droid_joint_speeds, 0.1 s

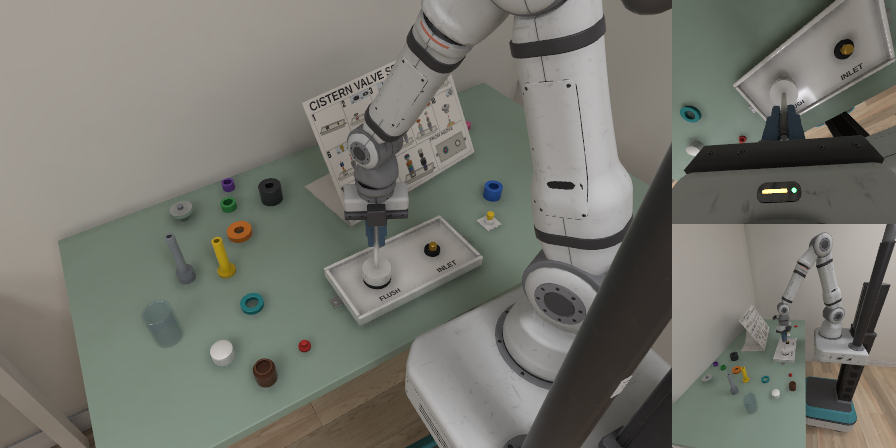R joints -22 15 137 0 28 49, 381 131 935, 0 0 -100, -45 -89 0, 9. Torso joints 520. Base. Camera -195 442 1627, 66 -27 -70, -43 -90 -7

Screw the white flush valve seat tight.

[0.00, 0.00, 0.00, 0.00, 0.00, 0.01, 0.78, 0.000, 0.000, 0.000, 0.00]
